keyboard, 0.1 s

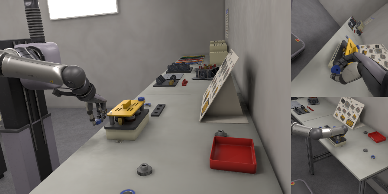R -195 287 814, 0 100 0, 43 0 90, 21, tips 12 21 104, 20 55 105, 4 55 105, -9 36 47. Base. Camera 380, -2 25 97, 100 8 0

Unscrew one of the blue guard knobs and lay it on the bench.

> a1 f7 s2 e4 x15
